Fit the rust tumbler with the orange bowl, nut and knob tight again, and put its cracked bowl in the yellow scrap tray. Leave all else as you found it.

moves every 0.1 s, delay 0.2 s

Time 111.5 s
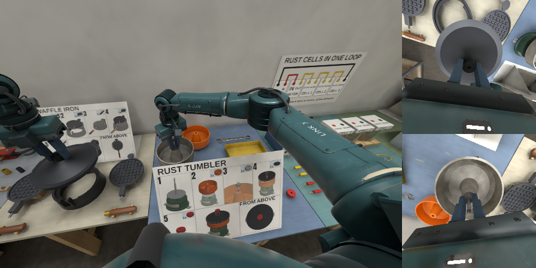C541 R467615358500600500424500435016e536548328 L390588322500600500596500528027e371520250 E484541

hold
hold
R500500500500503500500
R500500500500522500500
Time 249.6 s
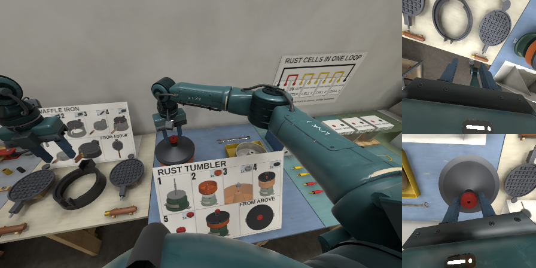C541 R467605358500600500424500435043e537547328 L390589323500600500596500528050e371522251 E484541

hold
hold
R500500500500501500460
R500500500500500500460
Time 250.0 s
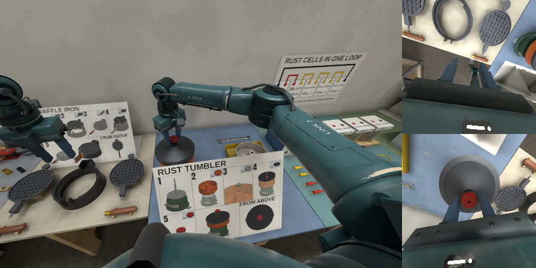C541 R467605359500600500433500426043e537547328 L390589323500600500596500528050e371522251 E484541

R500500500500500500460
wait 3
R500500500500500500460
hold
R500500500500501500500
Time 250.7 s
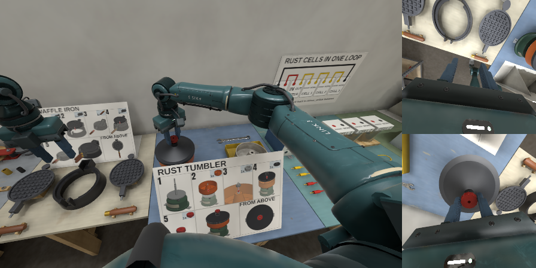C541 R467605358500600500433500426031e537547328 L390589323500600500596500528050e371522251 E484541

R500500500500517500500
R500500500500536500500
R500500500500546500500
R500500500500549501500
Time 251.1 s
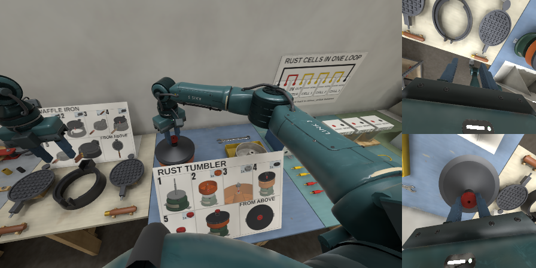C541 R467605358500600500420500439031e537547328 L390589323500600500596500528050e371522251 E484541

R500500500500549501500
R500500500500549501500
R500500500500549501500
R500500500501548501500
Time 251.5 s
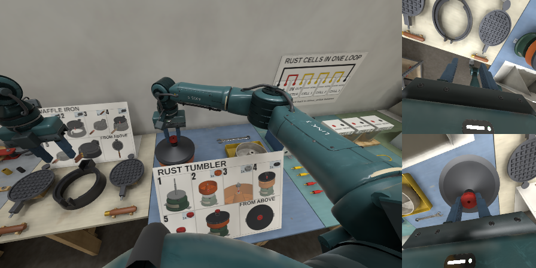C541 R467605358501600500400501508031e536548328 L390589323500600500596500528050e371522251 E484541

R500500500501548501500
R500500500501549501500
R500500500501549501500
R499500500501548501500
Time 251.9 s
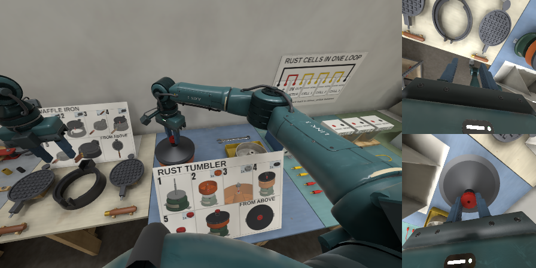C541 R468605358501600499432501573031e536548328 L390589323500600500596500528050e371522251 E484541

R499500501501548501500
R499500501502548501500
R499500501502539501500
R500500501502526501500
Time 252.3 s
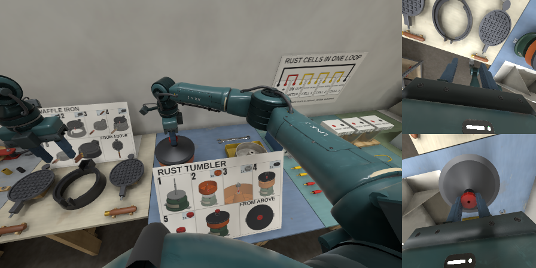C541 R467605358501600499507501600031e536549328 L390589323500600500596500528050e371522251 E484541

R500500501502520501500e503506500
R499500501502519501500
R499500501501519500500
R499500501501519500500
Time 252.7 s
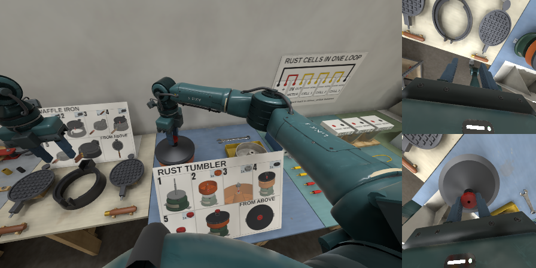C541 R468605358500600499542501591031e536551328 L390589323500600500596500528050e371522251 E484541

R500500501501518500500
R500500501501518500500
R500500501502519500500
R500500501502519500500
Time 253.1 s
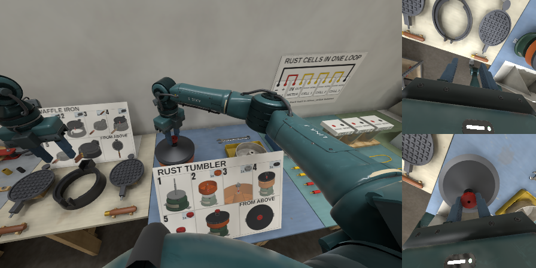C541 R467605358500600499565501576031e536551328 L390589323500600500596500528050e371522251 E484541

R500500501501519500500
R500500501501519500500
R500500501501519500500
R500500501501519500500
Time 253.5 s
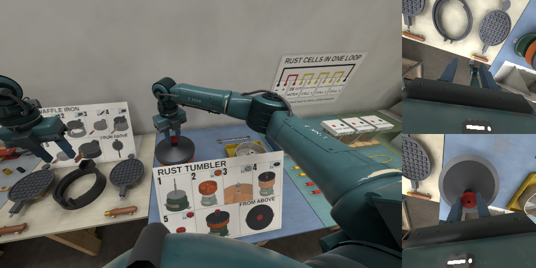C541 R467605358500600499582501557031e536551328 L390589323500600500596500528050e371522251 E484541

R500500501501519500500
R500500501501519500500
R500500501501515500500
R500500501501510500500
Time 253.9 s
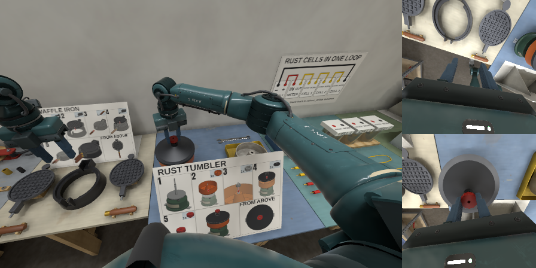C541 R467605358500600499596501529031e536552328 L390589323500600500596500528050e371522251 E484541

R500500501501508500500
R500500501501508500500
R500500500500499500500
hold
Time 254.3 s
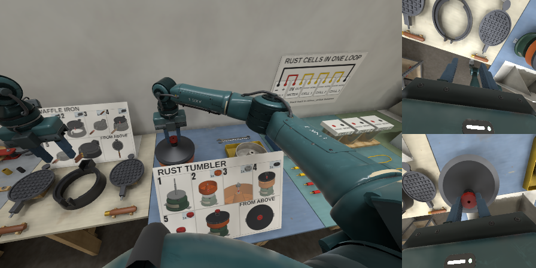C541 R467605358500600499598500518031e537552328 L390589323500600500596500528050e371522251 E484541

hold
hold
hold
R500500500500504500500
R500500500500510500500
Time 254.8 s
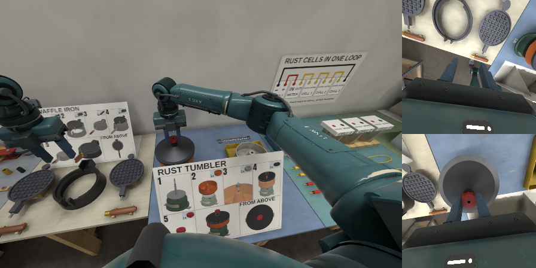C541 R467605358500600500598500519031e537552328 L390589323500600500596500528050e371522251 E484541

R500500500500514500500
R500500500500514500500
R500500500500511500500
R500500500500508500500
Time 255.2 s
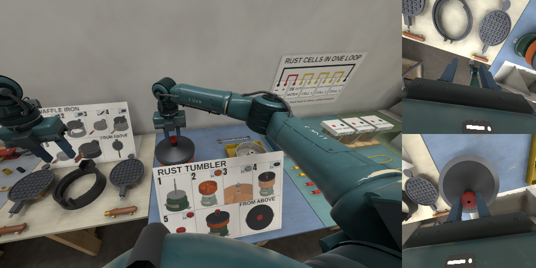C541 R467605358500600500600500505031e537552328 L390589323500600500596500528050e371522251 E484541

R500500500500507500500
R500500500500506500500
R500500500500506500500
R500500500500506500500
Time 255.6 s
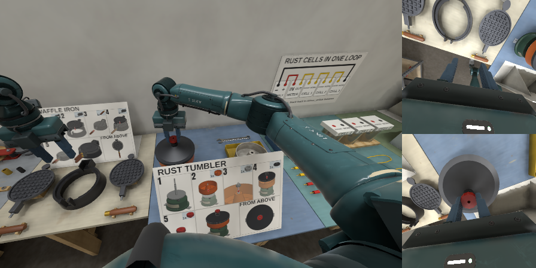C541 R467605358500600500600500497031e537552328 L390589323500600500596500528050e371522251 E484541

hold
R500500500500503500500
hold
hold
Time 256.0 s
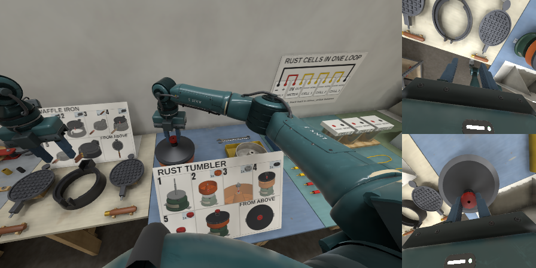C541 R467605358500600500600500493031e536552328 L390589323500600500596500528050e371522251 E484541

hold
hold
hold
R500500500500502500529
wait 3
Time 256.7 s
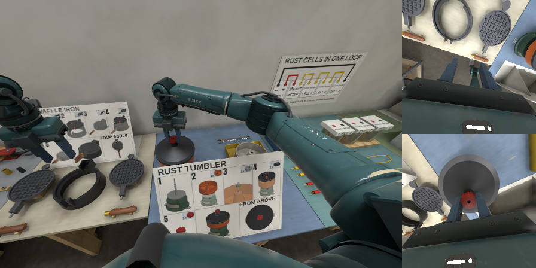C541 R467605358500600500600500492038e536552328 L390589323500600500596500528050e371522251 E484541

hold
hold
R500494500
R500483500
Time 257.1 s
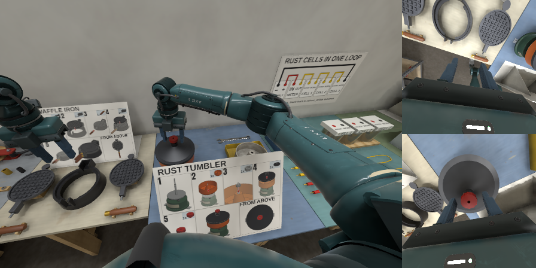C541 R467605358500600500600500491060e536552328 L390589323500600500596500528050e371522251 E484541

R503472500
R509466499
R520468498
R533477497
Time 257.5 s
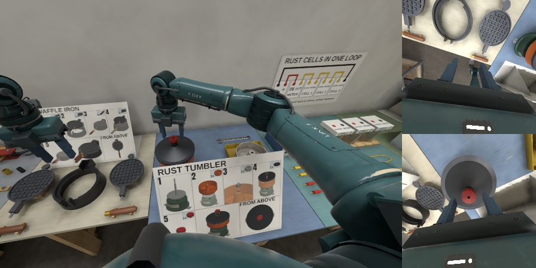C541 R468596358500600500600500491060e538547329 L390589323500600500596500528050e371522251 E484541

R543485496
R547487496
R548488495
R548489495
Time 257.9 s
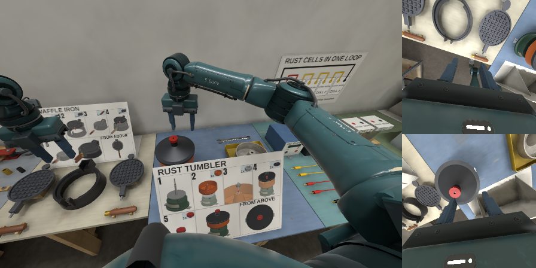C541 R484587357500600500600500491060e556544329 L390589323500600500596500528050e371522251 E484541

R549489496e545490491
R549490496e544488487
R547490495e541492485
R547490495
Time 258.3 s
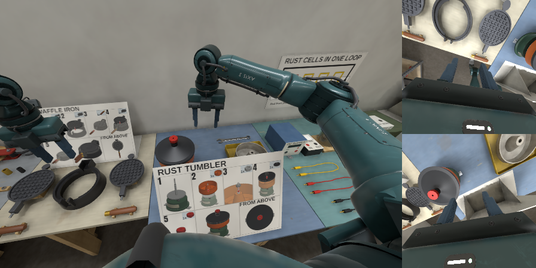C541 R505582355500600500600500491060e576542325 L390589323500600500596500528050e371522251 E484541

R541490496
R530492497
R518496499
hold
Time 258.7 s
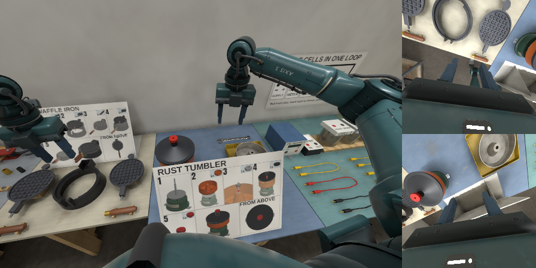C541 R525577353500600500600500491060e589540319 L390589323500600500596500528050e371522251 E484541

R501500500
R500500500
hold
hold
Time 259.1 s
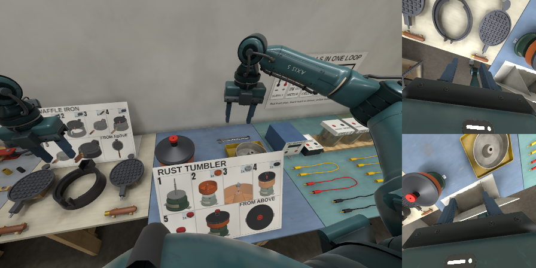C541 R527577353500600500600500491060e591540318 L390589323500600500596500528050e371522251 E484541

hold
hold
hold
hold
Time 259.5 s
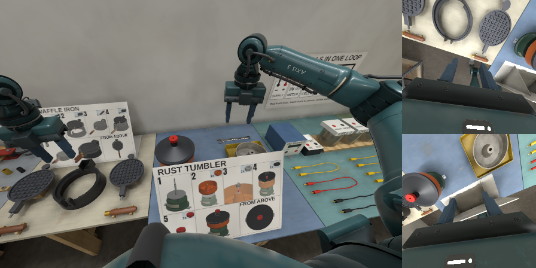C541 R527577353500600500600500491060e591540318 L390589323500600500596500528050e371521251 E484541

hold
hold
hold
hold
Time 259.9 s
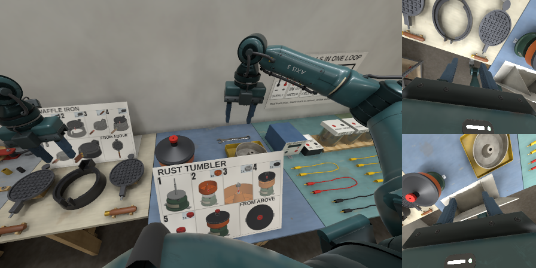C541 R527577353500600500600500491060e591540318 L390589323500600500596500528050e371521251 E484541

done
